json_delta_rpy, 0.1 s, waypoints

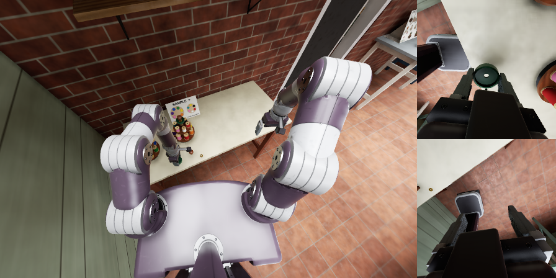R 386 -340 1131, 0 0 -100, 0 -100 0, 94. L 387 156 870, 0 0 -100, 99 -14 0, 55. Base. Camera 10 -7 1745, 51 -5 -86, -10 -100 0

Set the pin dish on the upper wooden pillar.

{"right": {"position": {"x": 0.0, "y": 0.4, "z": 0.1}, "rotation": {"roll": 0.0, "pitch": -0.1, "yaw": 0.0}}, "left": {"position": {"x": 9.1, "y": 16.4, "z": 56.2}, "grip": 0.47}, "base": {"forward": 0.0, "left": -0.3, "turn_left": 0.0}}
